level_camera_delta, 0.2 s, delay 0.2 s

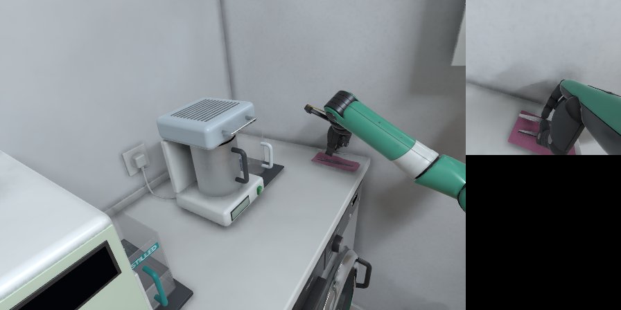R 305 490 862, -15 97 18, 71 -2 70, 0, tips 24 42 133, 28 66 136, 9 56 79. Camera 523, -6 47 88, 99 12 0

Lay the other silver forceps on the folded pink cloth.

R510505495499503499501t501503499i501496498m500500501
